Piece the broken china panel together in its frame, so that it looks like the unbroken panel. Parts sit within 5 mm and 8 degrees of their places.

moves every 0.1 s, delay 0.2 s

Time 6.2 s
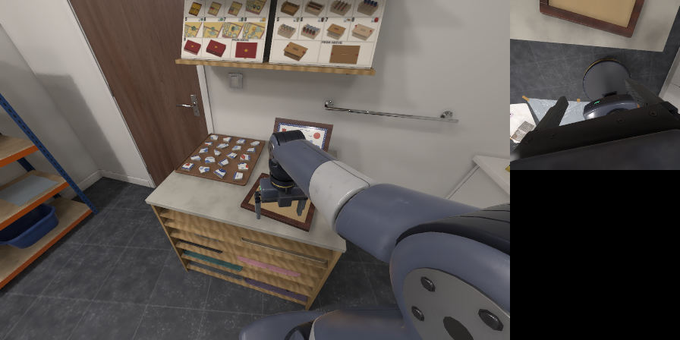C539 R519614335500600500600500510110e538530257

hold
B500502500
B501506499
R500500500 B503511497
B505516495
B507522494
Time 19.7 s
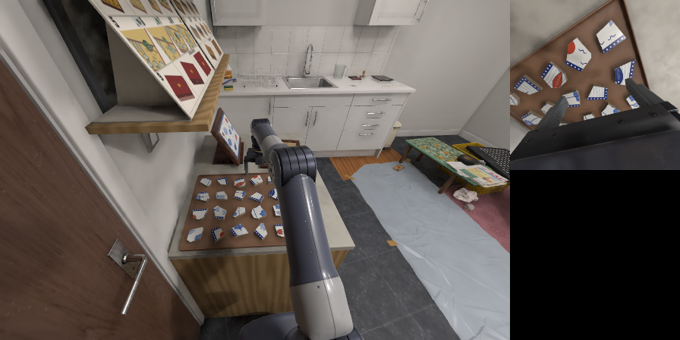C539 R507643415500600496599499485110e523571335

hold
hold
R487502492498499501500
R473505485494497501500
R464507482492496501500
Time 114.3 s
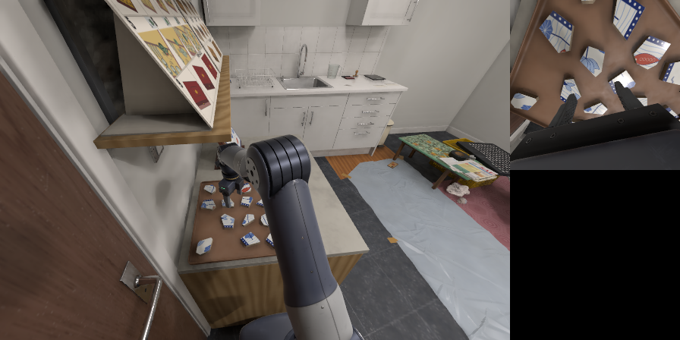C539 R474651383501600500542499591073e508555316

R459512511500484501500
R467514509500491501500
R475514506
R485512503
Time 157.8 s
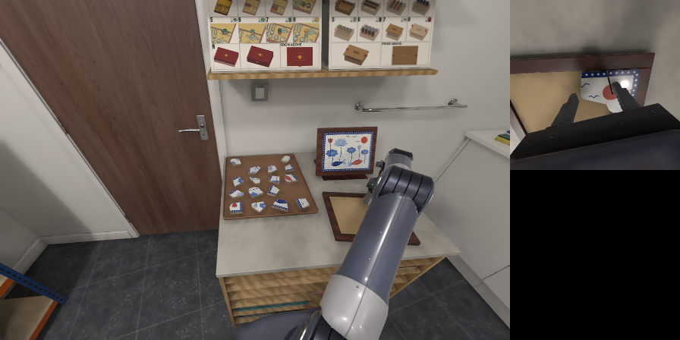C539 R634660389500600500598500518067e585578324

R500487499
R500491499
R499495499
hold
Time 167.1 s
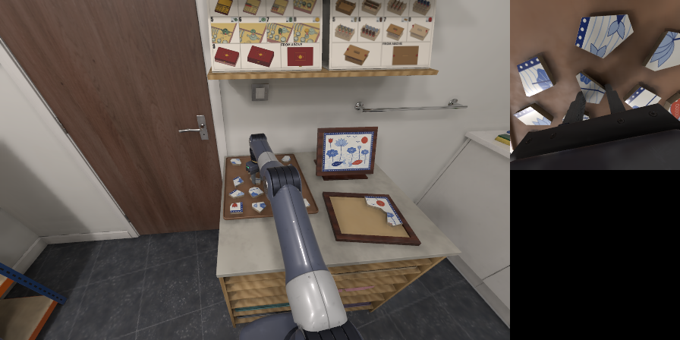C539 R505666427501600500582500558039e520592345

R501489499
R501489499
R501491499
hold
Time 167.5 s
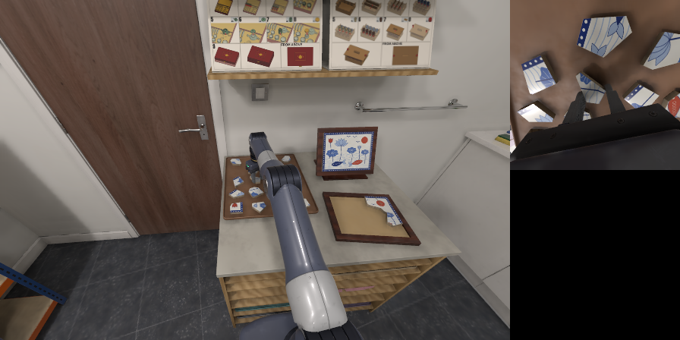C539 R505663427501600500582500558039e521591345

hold
hold
R501496499500501500500
R503494498500502500500
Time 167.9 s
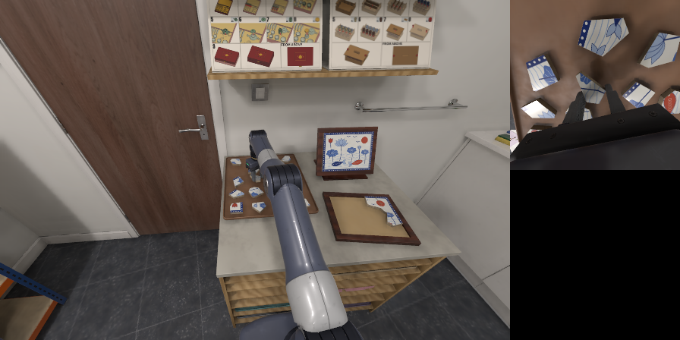C539 R505661427501600500582500558039e521591345

R508491496500504500500
R513490493500507500500
R519489490501510500500
R525491487500512500500
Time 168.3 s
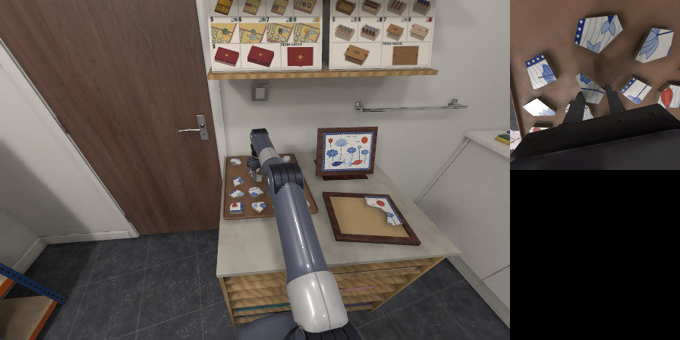C539 R508658426501600500585500552039e522586343

R531490484500514500500
R535490482500516500500
R539491479500517500500
R542493478500518500500
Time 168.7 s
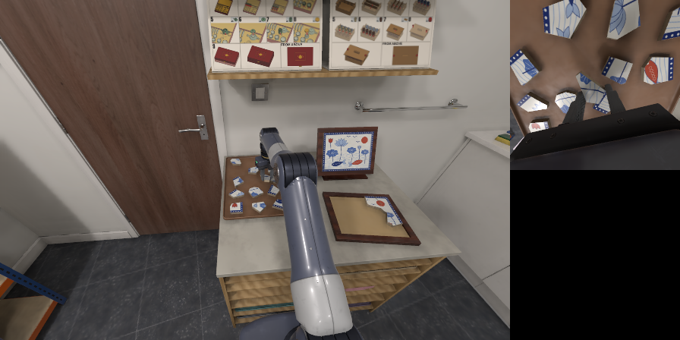C539 R520654419501600500594499533039e529574338

R544494479500518500500
R544494480500518500500
R545495480500518500500
R545495479500518500500
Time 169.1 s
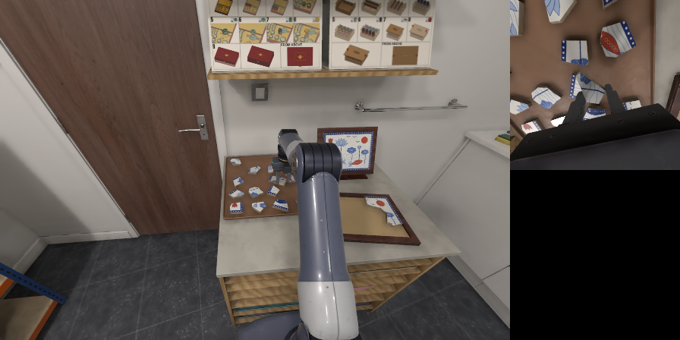C539 R539652411500600500600500506039e538564331

R544497478499518500500
R542498478499518500500
R541499478500518499500
R542499478500518499500
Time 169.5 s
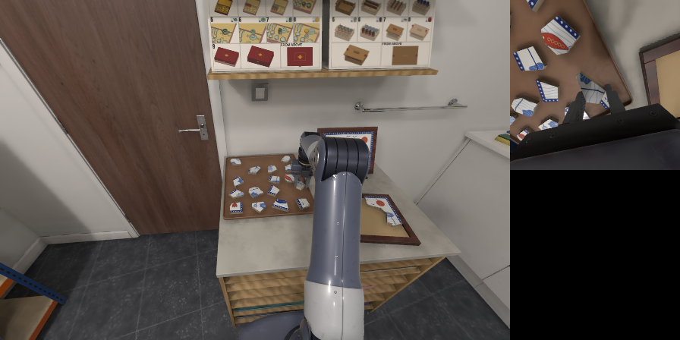C539 R558651402500600499598500478039e547558325

R542498479500518500500
R543497479500518500500
R542497479500518500500
R541500479500518500500
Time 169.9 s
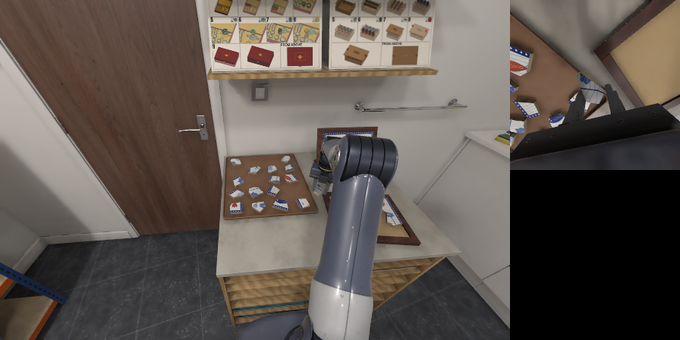C539 R577651392500600500588500452039e555555320

R541501481500518499500
R541502481500518499500
R541503481500518500500
R540502481500518500500
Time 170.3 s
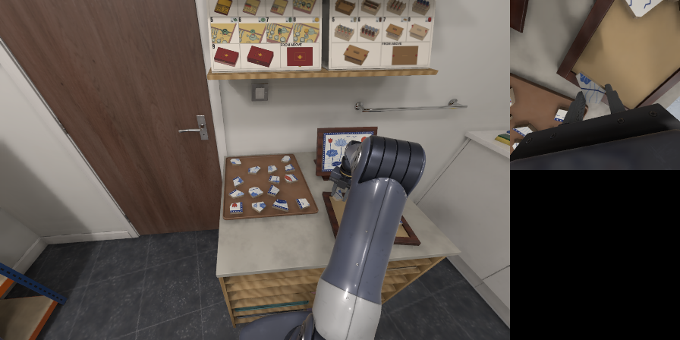C539 R595651384500600500571500430039e563554316

R538502481500517500500
R536503482500515499500
R533504485500509499500
R529504487
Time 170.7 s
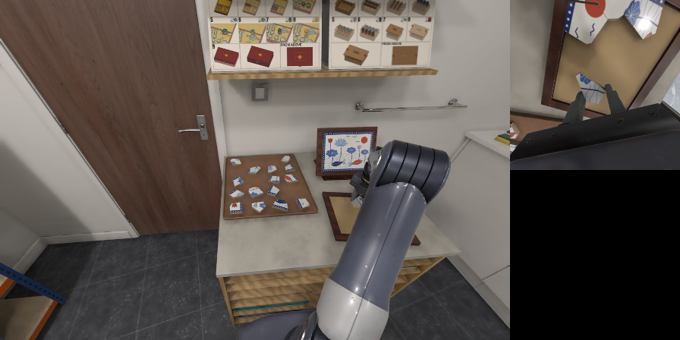C539 R612653376500600500551500414039e571555313

R525504488
R522504489500500500500
R519504491
R515504492
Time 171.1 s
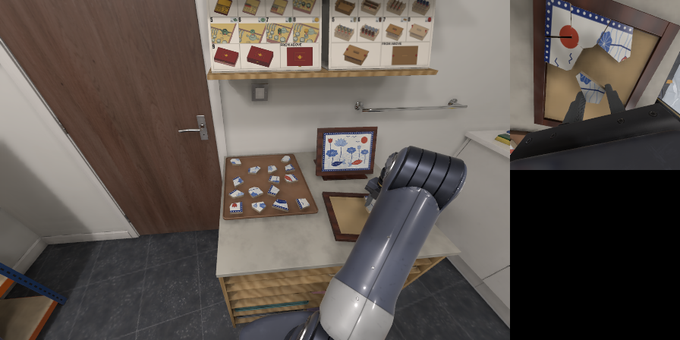C539 R624655371500600500549500413039e577558312

R513505492
R511505494
R508505496
R505504497
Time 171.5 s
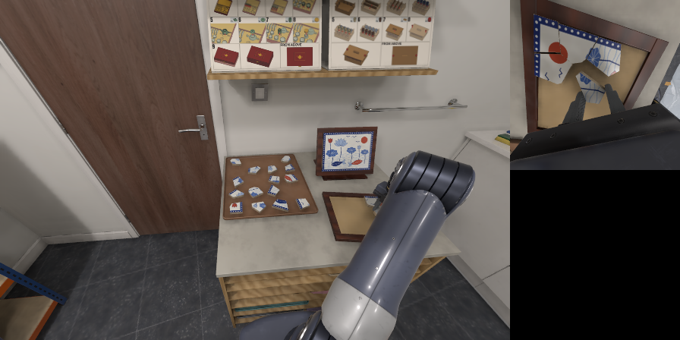C539 R630658368500600500548500413039e581560312

R503503498
R501503499
hold
R500500499
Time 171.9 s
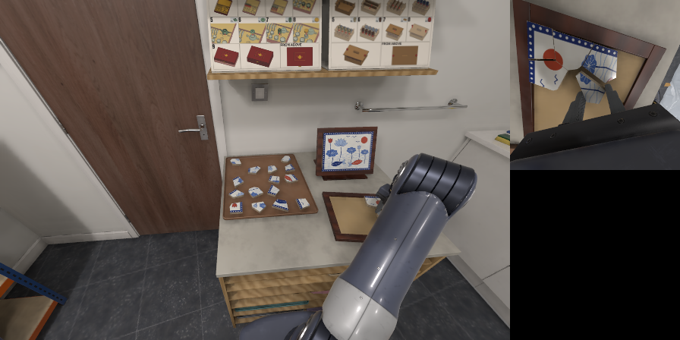C539 R632659367500600500549500413039e582561312

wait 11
R499499500
R498499500
hold
hold
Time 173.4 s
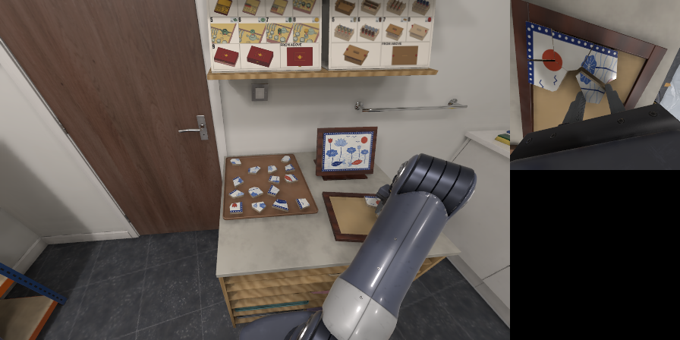C539 R632660367500600500548500413039e582561312

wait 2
R500500500
R501501500
R501503499
R501503499
R501503499
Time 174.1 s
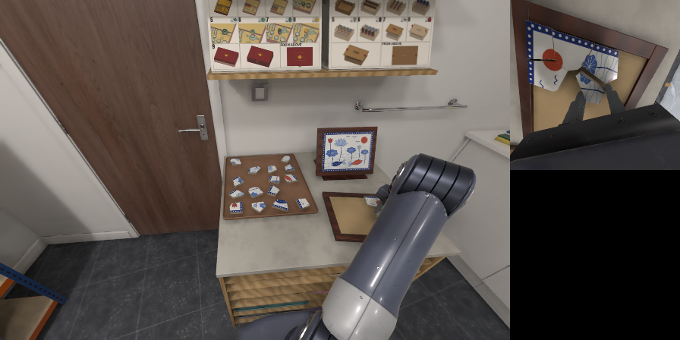C539 R632660368500600500549500413039e582562312

R501503499
R501502499
R501500500
hold
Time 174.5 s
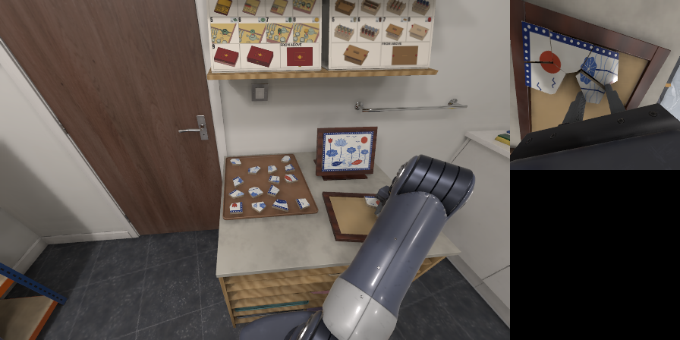C539 R633662367500600500549500413039e583563312

hold
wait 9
R500500500
R501500500
R501500499
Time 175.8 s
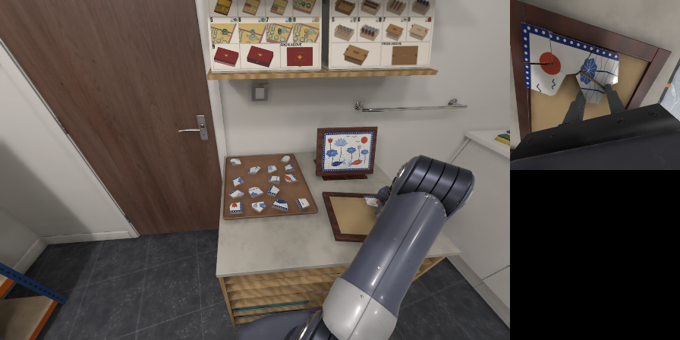C539 R633662368500600500549500413039e583563313

hold
R500500499500501500500
R500499499
R500499499
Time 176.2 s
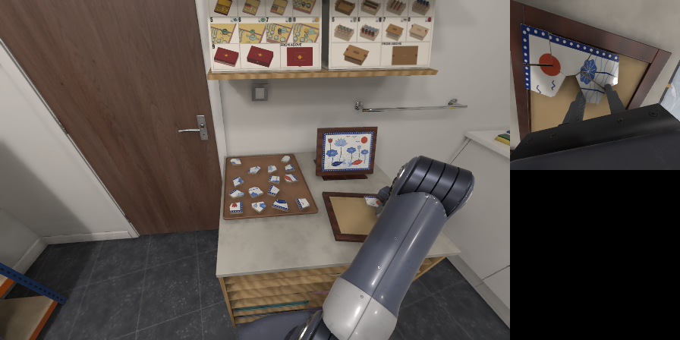C539 R633663368500600500548500412039e584563313

hold
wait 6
R500499499500500500514
R500499499500500500509
hold
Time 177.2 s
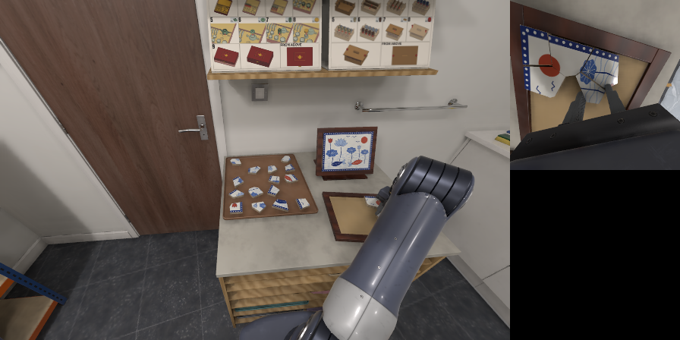C539 R634662368500600500548500412039e584563313

hold
R499499500
R499497500
R500493500
R500488499
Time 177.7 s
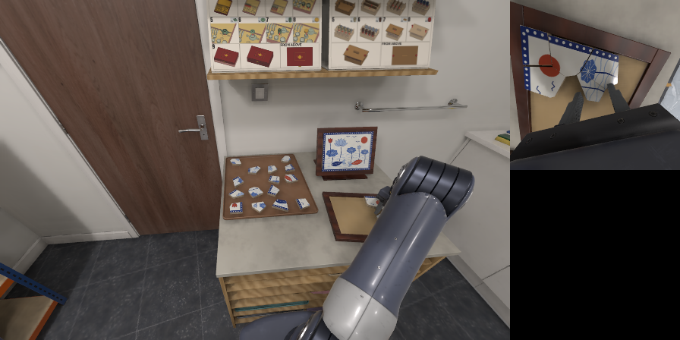C539 R634662368500600499548500412048e584563313

R499486499
R499485499
R499488500
R500493500
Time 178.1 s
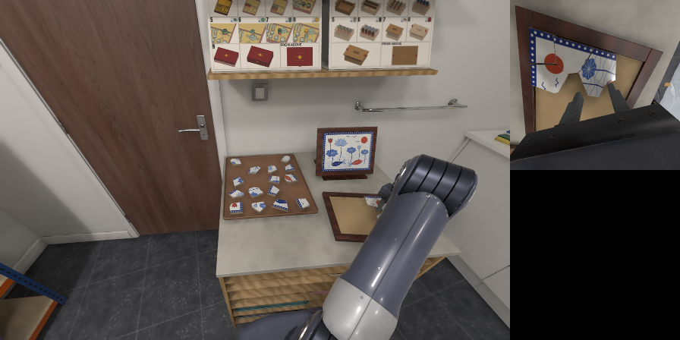C539 R634657368500600500548500412048e582561311

R500497500
hold
hold
hold
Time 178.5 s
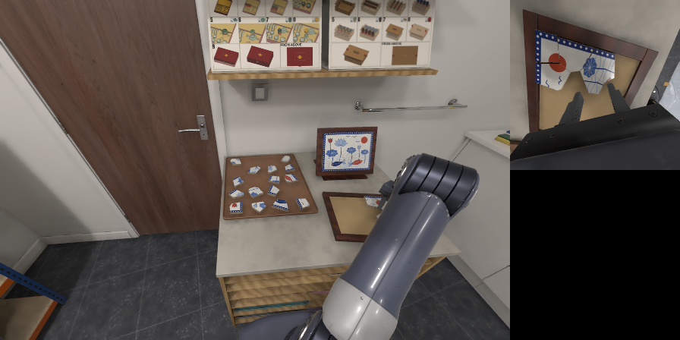C539 R634655368500600499548500412048e582561311

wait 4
R497499500500498500516
R493500500500497500500
R488499502500494500500
R483498503500491500500
R477498505500488500500
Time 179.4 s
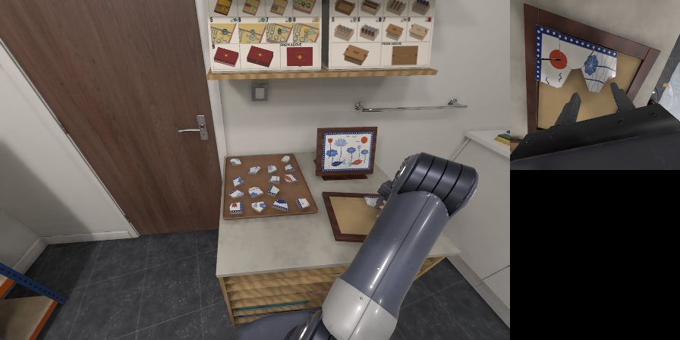C539 R631655368500600499552500415064e581560311

R473497507500485500500
R469497508500483500500
R466498508500482500500
R465499507500482500500
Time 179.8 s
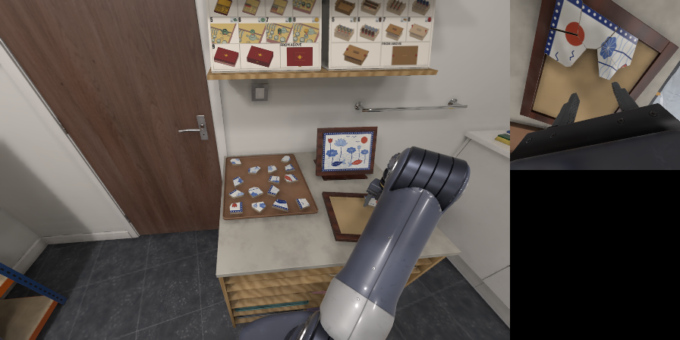C539 R620654371500600499570499428064e575556312

R465498507501482500500
R466499507500482500500
R468499508500482500500
R466499509500482501500
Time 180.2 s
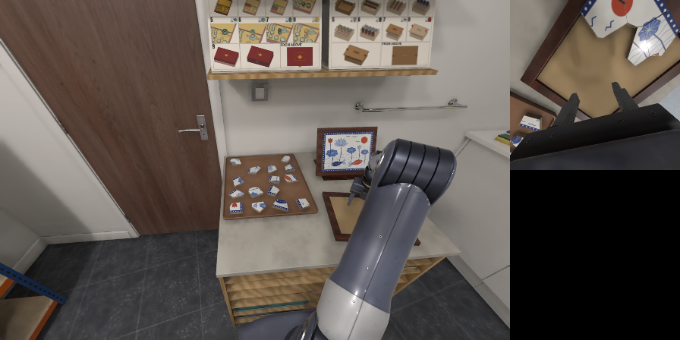C539 R604654375501600500587499450064e567553312

R465497508500483501500
R465498508500482500500
R466500508500482500500
R467500507500482500500
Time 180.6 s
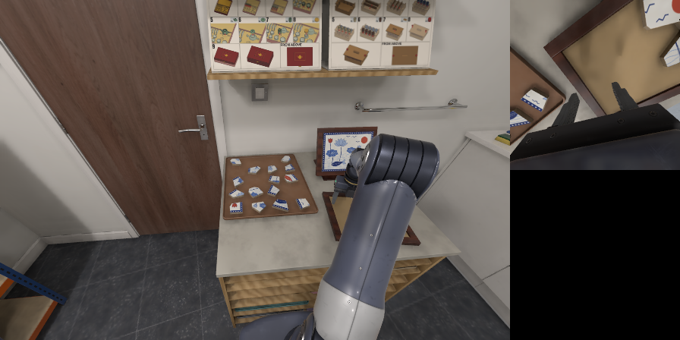C539 R589653379501600500597499476064e560551313

R468499506500482500500
R468501506500482501500
R469503506500483501500
R471504505500486500500
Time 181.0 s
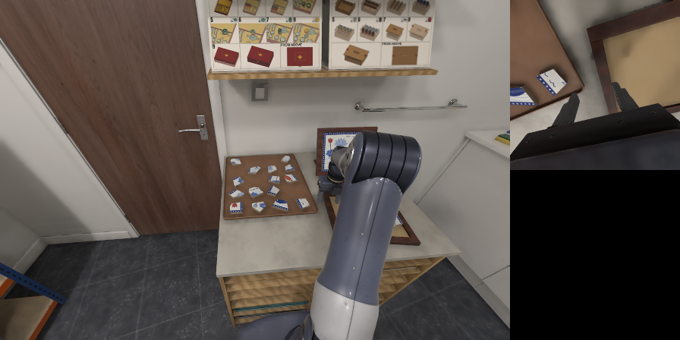C539 R575654382501600499600499504064e553550314

R473505505500489500500
R477505506
R481506506501498501500
R485506504
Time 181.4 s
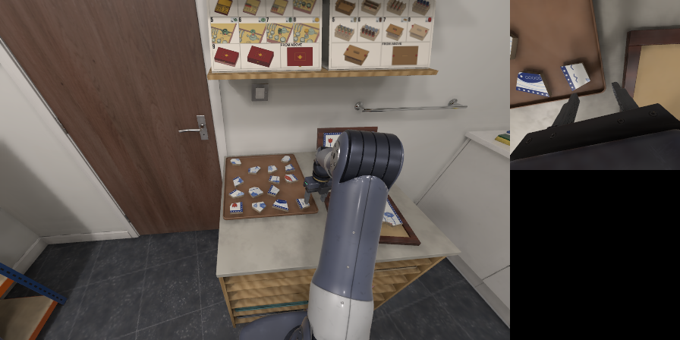C539 R563656385501600499598499520064e548550317

R489507501500500500500
R493507500
R496507499
R498506499
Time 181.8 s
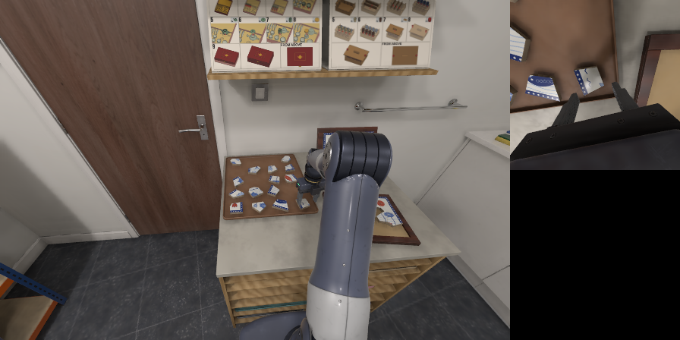C539 R558659386501600500598499521064e546551318

R498504499
R499502499
hold
hold
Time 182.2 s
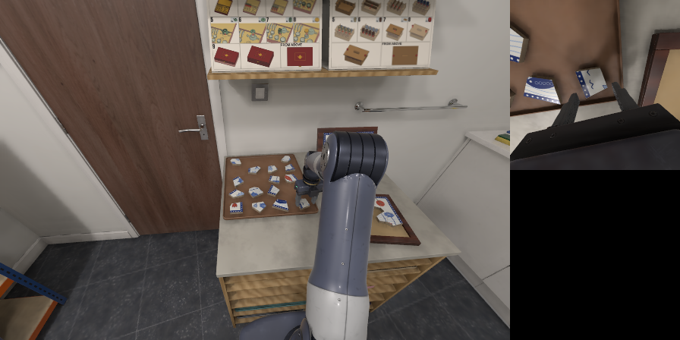C539 R557662386501600500598500521064e546552319

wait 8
R500500499
R500502499
R500503500
R500504500
R501505500
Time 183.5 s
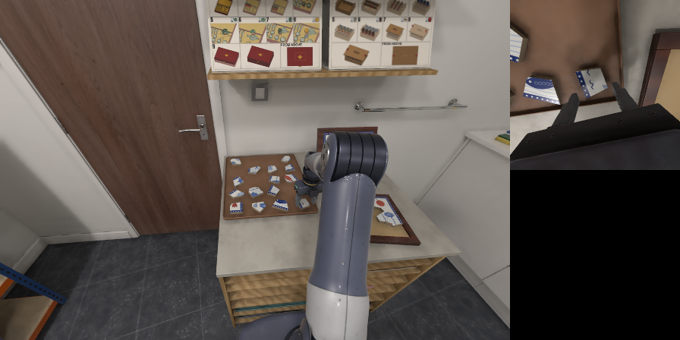C539 R557662386500600500598500521064e546553320

R500505500
R500505500
R500504499
R501503499
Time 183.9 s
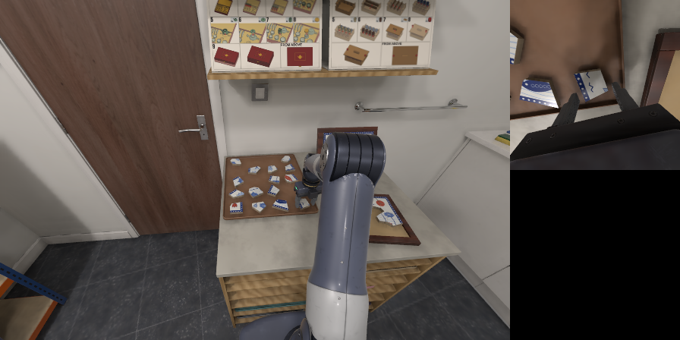C539 R557665387500600500598500521064e546554321

hold
hold
hold
R500500499
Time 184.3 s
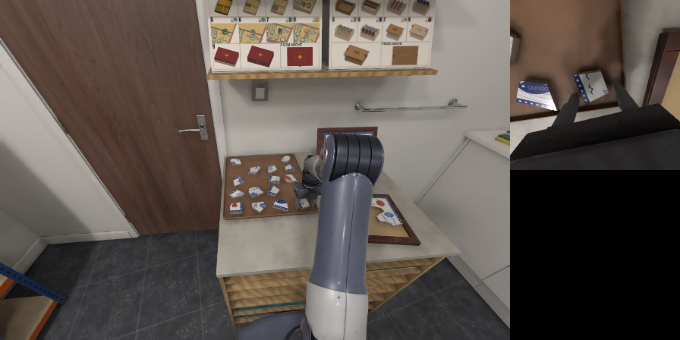C539 R557666386500600500598500521064e546554322

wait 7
R500499499500500500473
hold
hold
hold
hold
